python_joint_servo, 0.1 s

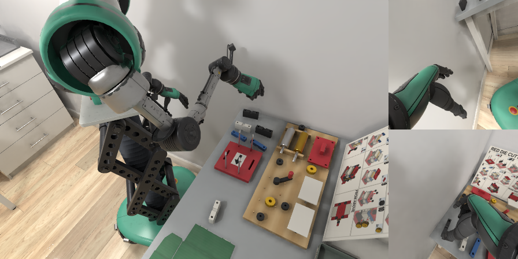R joints 25 11 -54 92 -11 -75 99, 492 28 926, 23 35 -91, 83 -56 0, 49, tips 15 3 126, 15 92 126, 6 43 74, -10 40 66, -21 39 59. L joints -50 11 0 110 1 -23 10, 185 247 744, 0 0 -100, -100 0 0, 96, tips 15 12 123, 21 -106 124, 4 -106 125, -13 -107 122, -28 -104 102. Torso joints 411. Base. Camera 126 -722 1579, 10 69 -72, 97 -24 -9
right.servo_j([0.440, 0.187, -0.951, 1.602, -0.197, -1.315, 1.727])
right.gripper.move(0.049)
right.move_thumb(0.015, 0.003, 0.126)
right.move_index(0.015, 0.092, 0.126)
right.move_middle(0.006, 0.043, 0.074)
right.move_ring(-0.010, 0.040, 0.066)
right.move_little(-0.021, 0.039, 0.059)
left.servo_j([-0.865, 0.195, 0.000, 1.920, 0.024, -0.400, 0.171])
left.gripper.move(0.096)
left.move_thumb(0.015, 0.012, 0.123)
left.move_index(0.021, -0.106, 0.124)
left.move_middle(0.004, -0.106, 0.125)
left.move_ring(-0.013, -0.107, 0.122)
left.move_little(-0.028, -0.104, 0.102)
torso.move(0.411)
base.move(0.000, 0.000, 0.000)

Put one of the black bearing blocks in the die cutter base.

right.servo_j([0.403, 0.163, -0.969, 1.466, -0.289, -1.187, 1.860])
right.gripper.move(0.045)
right.move_thumb(0.015, 0.000, 0.125)
right.move_index(0.015, 0.093, 0.125)
right.move_middle(0.006, 0.044, 0.074)
right.move_ring(-0.010, 0.040, 0.067)
right.move_little(-0.021, 0.038, 0.059)
left.servo_j([-0.864, 0.196, 0.000, 1.919, 0.024, -0.400, 0.171])
